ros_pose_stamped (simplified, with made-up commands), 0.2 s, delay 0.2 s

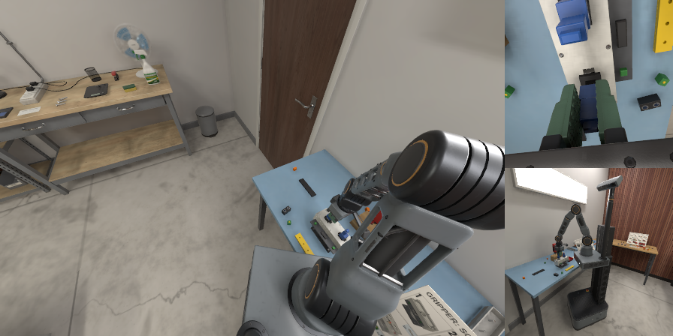R 341 -107 973, 0 0 -100, -57 82 0, 17. Base. Camera 15 179 1617, 63 10 -77, 16 -99 0
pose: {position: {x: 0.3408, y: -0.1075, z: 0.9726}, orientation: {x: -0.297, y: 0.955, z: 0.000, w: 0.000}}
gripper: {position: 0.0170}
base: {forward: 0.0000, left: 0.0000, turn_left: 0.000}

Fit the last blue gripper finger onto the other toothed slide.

pose: {position: {x: 0.3406, y: -0.1074, z: 0.9677}, orientation: {x: -0.297, y: 0.955, z: 0.000, w: 0.003}}
gripper: {position: 0.0000}
